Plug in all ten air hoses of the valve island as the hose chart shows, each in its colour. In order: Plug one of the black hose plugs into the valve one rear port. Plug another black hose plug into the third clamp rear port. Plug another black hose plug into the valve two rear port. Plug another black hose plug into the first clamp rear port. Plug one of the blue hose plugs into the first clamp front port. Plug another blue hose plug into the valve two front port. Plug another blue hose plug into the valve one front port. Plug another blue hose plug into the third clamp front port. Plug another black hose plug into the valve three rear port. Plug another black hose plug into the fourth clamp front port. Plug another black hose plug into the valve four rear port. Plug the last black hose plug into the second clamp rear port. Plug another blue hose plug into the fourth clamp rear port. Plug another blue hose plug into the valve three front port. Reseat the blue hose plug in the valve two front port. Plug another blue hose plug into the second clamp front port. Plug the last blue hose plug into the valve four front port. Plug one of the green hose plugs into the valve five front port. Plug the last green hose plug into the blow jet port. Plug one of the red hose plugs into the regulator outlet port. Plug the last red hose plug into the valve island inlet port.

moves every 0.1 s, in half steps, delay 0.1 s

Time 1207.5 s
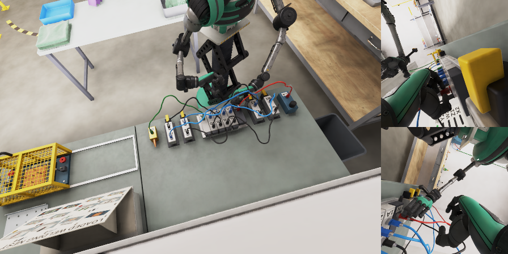C562 R520692410582532453554484583022t517521607i517572608m506544574r490540566l479539559e463691491 L544725398478536409597500477004t518468606i518441608m507457574r490459566l479461559e610665501

Lt500497500i500499499
Lt500498499i500503498
Lt501492496i502510495m500500498r500500498l500499499
Lt501487492i503516491m500500497r500500497l500500497
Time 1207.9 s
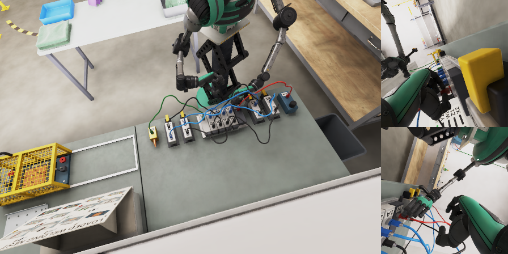C562 R520692410582532453554484583022t517521607i517572608m506544574r490540566l479539559e463691491 L544726398478536409597500477003t518466606i518440608m507457574r490459566l479461559e610665501

Lt502485491i504517489m500500497l501500497
Lt501484491i503518489m500500497r500500497l501500497
Lt502484491m500500497r500500497l501499497
Lm500500497
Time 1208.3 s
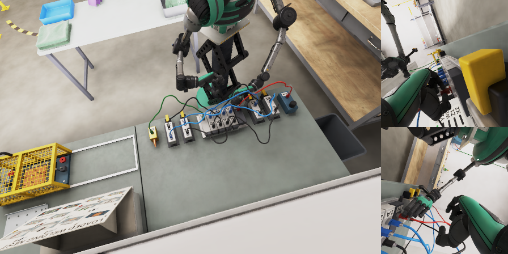C562 R520692410582532453554484583022t517521607i517572608m506544574r490540566l479539559e463691491 L544725398478536409597500477003t518467606i519441608m507456569r490459562l480461555e610665501

Lm500500497r500500497l500500498
Lm500500497l500500498
L503504498
L503508498t502483490m500500497r500499497
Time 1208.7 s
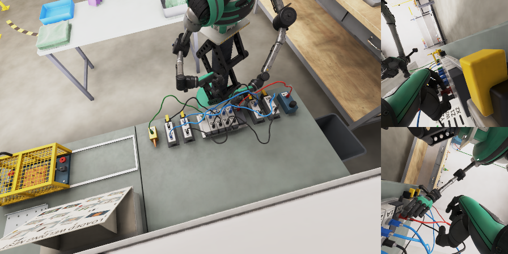C562 R520692410582532453554484583022t517521607i517572608m506544574r490540566l479539559e463691491 L544725398478536409597500477003t518467607i519442608m507456566r490460559l479460553e610666501

L504514499l500499499
L504516499
L503516498m500499498r500499499
L503514498
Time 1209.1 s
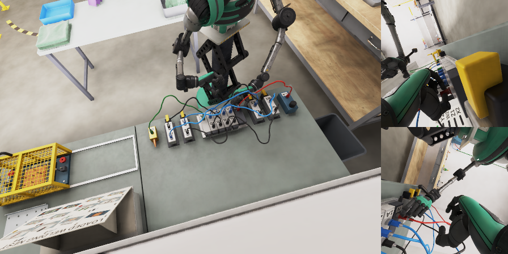C562 R520692411582532453554484583022t517521607i517572608m506544574r490540566l479539559e463691491 L544726398478535409597500477003t517466606i519442608m507456564r490459557l479460552e609666501

L503514498r499499499l500499499
L503516498
L505516497
L504516495
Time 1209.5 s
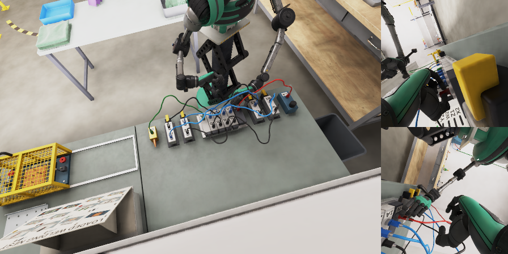C562 R520692411582532453554485583022t517521607i517572608m506544574r490540566l479539559e463691491 L544727398478535409597500477003t515466606i519442608m507455562r490458556l478459551e608667501

L504516495
hold
hold
hold
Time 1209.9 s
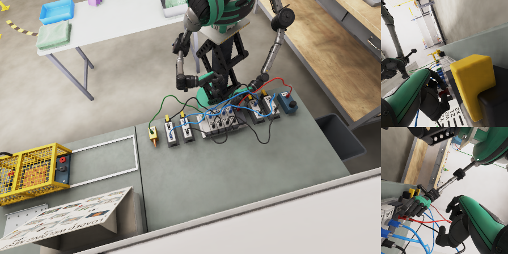C562 R520692411582532453554485583022t517521607i517572608m506544574r490540566l479539559e463691491 L544727398478535409597500477003t515466606i519442608m507455562r490458556l478459551e608667501

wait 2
L502508496
L502504496
L502500496
L502496496e502504503
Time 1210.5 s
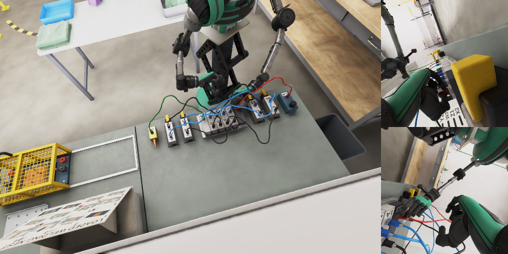C562 R520692410582532453554484583022t517521607i517572608m506544574r490540566l479539559e463691491 L544727398478536409597500477003t516466606i519442608m507455562r490458556l478459551e609667501

L502492496t506484491r500499500
L502490496
hold
hold
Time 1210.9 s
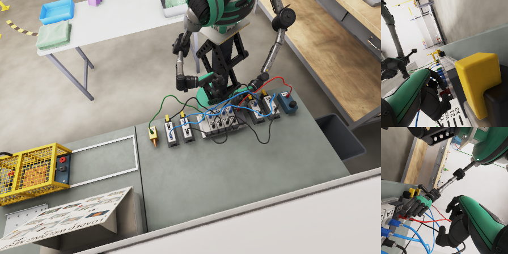C562 R520692410582532453554484583022t517521607i517572608m506544574r490540566l479539559e463691491 L544726398478536409597500477003t519467607i519442608m507455562r490457556l478459551e609667501

hold
hold
Lt502483489i502516490
hold
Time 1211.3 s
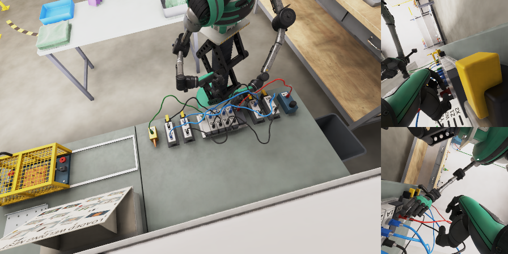C562 R520692410582532453554484583022t517521607i517572608m506544574r490540566l479539559e463691491 L544726398478536409597500477003t519467607i519442608m507455562r490457556l478459551e609667502

hold
L503496498t501491495i501508495e501504504
L504496499t500501500i500501500
Li500499500
Lt500502500i500498500
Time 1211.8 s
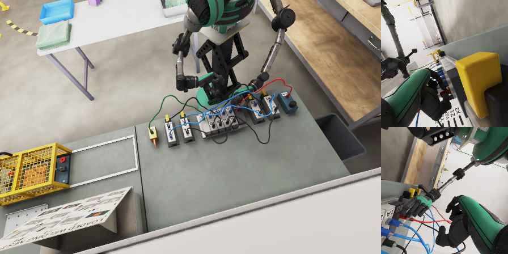C562 R520692410582532453554484583022t517521607i517572608m506544574r490540566l479539559e463691491 L544726398478536409597500477004t519467607i519442608m507455562r490457556l478459551e610668502

Lt500503500i500497500
L501500502t500504500i500497500
L502500510t499506500i499492499m500501504r500502503l500500502
L505498521t499504500i498493499m500501506r500503504l500501503
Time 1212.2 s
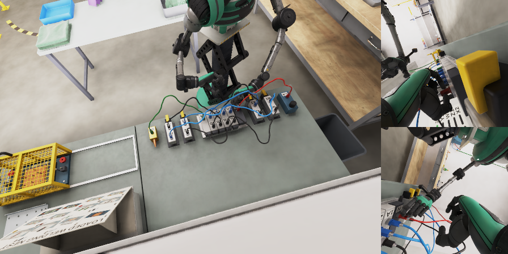C562 R520692410582532453554484583022t517521607i517572608m506544574r490540566l479539559e463691491 L545726399478536409597500477010t519471607i519437608m507456563r490457557l478459551e610668503

L507496527t499502500i498496500r500502506l501502506
L507490527m500500506l500501503
L504486524m500500506
L504484519r500500502l500500502
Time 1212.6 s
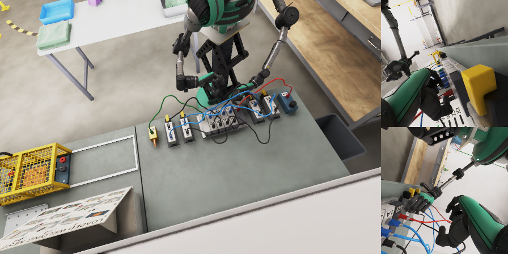C562 R520692410582532453554484583022t517521607i517572608m506544574r490540566l479539559e463691491 L546724404479536409597500477013t518473607i517433608m507457571r490460562l478460556e616667506

L501488512r500500502
L501494504
Lm500500501r500500502l500500502
Lr500500502
hold
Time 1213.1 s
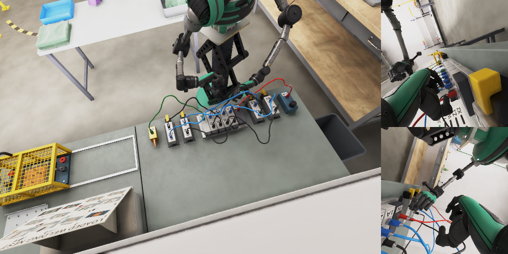C562 R520692410582532453554484583022t517521607i517572608m506544574r490540566l479539559e463691491 L546723405479536409597500477013t518473607i517433608m507457574r490460566l478460559e618667507

Ll501500501
Ll501501501
R498496504t499495500i499505500 L500496507t499505500i499495499
R494492509t498490507i498511507e484490509 L499490520t498509501i499489500
R490486514t498486513i498516516e470480513 L502482538t497514506i498485507
R484482519t499485516i499514516e468478517 L502474552t497515513i498483516
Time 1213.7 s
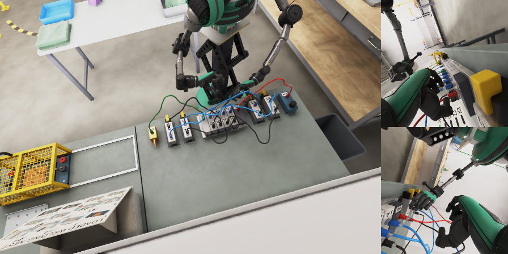C562 R519691411582533453554484583032t516515611i515580612m506544574r490540566l479539559e460689493 L546722408478536409597500477023t517479607i516426608m507457574r490460566l479461560e622666509

R482478523t501482511i501517510 L508474560500496500500t499517516i499486516
R483478524t501482504i501515501 L517482563498492501500t501519511i500483509
R483478524t501487499i501512498e486486522 L526490562498484501500t501519504i500485501
R483478524t499493498e473474524 L533496558496474501500t502514500i501488499
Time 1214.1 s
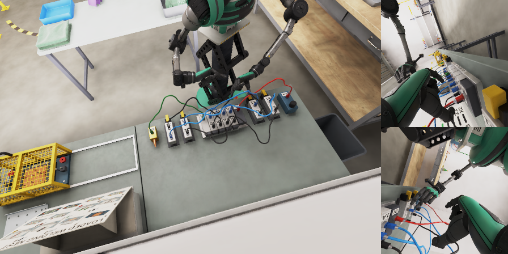C562 R516687416582532453554484583065t516493624i515601625m506544574r490540566l479539559e457686497 L549718420482536408598500481056t515501624i515404625m507457574r490460566l479461560e631666520

R483476524t499497499e470472523 L538500554494468499500t500508499i500493499
R483476524 L543502551494468499500
R483478524 L546502549494470499500t499501500
R482478523 L549502546496470501500
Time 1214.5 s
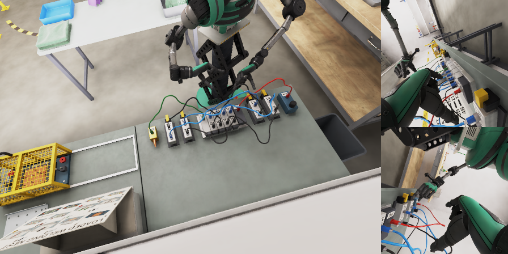C562 R512682420582532453554485583070t515488623i515602625m506544574r490540566l479539559e453682502 L557717430502533406600499501071t516512623i515396624m507457574r490460566l479461560e632676539

R482478523 L552504544496472501500
R483478524 L555504540496474501500e481528591
R483478524 L553504538494474499500
R483478524 L555504537496474498500
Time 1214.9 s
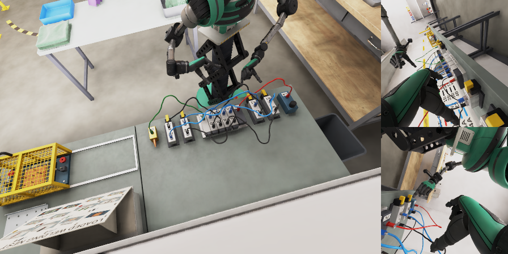C562 R508678425582533453554484583070t515488623i515602625m506544574r490540566l479539559e452680506 L568718439519530407598500520071t515512623i515396624m507457574r490460566l479461560e629682558

R483480521e495486521 L552504532497476499500
R486482519 L547502526497480499500
R490486514 L537502518497486499500
R492490510 L528502512497490499500
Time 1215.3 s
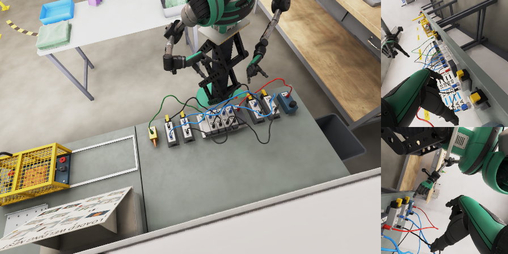C562 R505674429582532453554485583070t515488623i515602625m506544574r490540566l479539559e452678510 L579719446533529410594500535071t515512623i515396624m507457574r490460566l479461560e624684570

R495494506 L517502507
L507502503500496500500
hold
hold
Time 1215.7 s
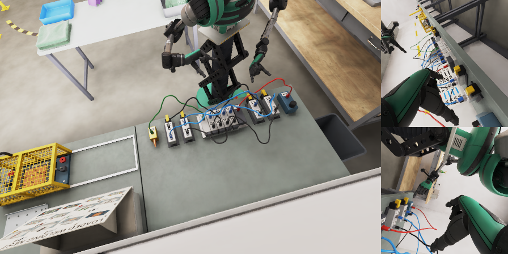C562 R504673431582532453554484583070t515488623i515602625m506544574r490540566l479539559e452677511 L582719447536528411592500538071t515512623i515396624m507457574r490460566l479461560e622684572

hold
hold
hold
hold
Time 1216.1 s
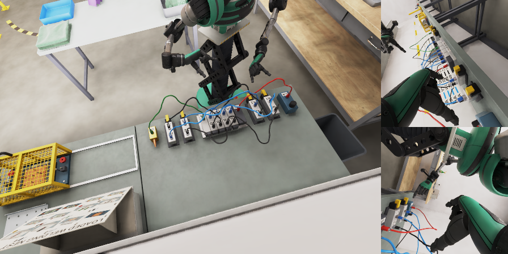C562 R504673431582532453554484583070t515488623i515602625m506544574r490540566l479539559e452677511 L582719447537528411592500538071t515512623i515396624m507457574r490460566l479461560e622684572

hold
hold
hold
hold
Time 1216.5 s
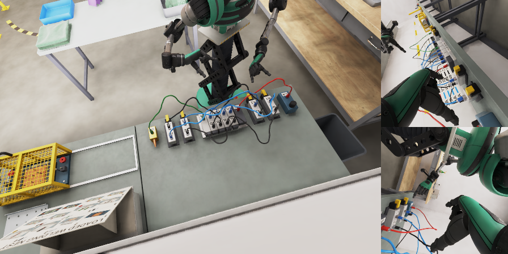C562 R504673431582532453554484583070t515488623i515602625m506544574r490540566l479539559e452677511 L582719447537528411592500538071t515512623i515396624m507457574r490460566l479461560e622684572

done
